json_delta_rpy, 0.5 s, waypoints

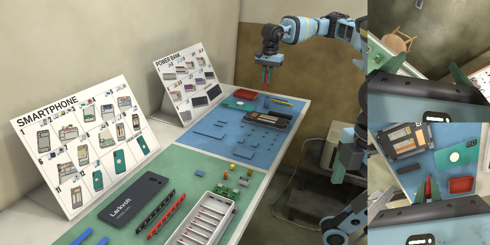R 384 -450 973, 0 0 -100, 91 -41 0, 11. L 290 389 1041, 0 0 -100, -25 97 0, 110. Base. Camera 530 855 1418, 15 -87 -46, -98 -17 0

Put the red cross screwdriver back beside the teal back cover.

{"right": {"position": {"x": -20.0, "y": -34.0, "z": -13.8}, "rotation": {"roll": -0.1, "pitch": 0.2, "yaw": 0.3}, "grip": 0.03}, "left": {"position": {"x": 0.2, "y": -0.2, "z": 0.0}}, "base": {"forward": -0.1, "left": -0.4, "turn_left": 0.0}}
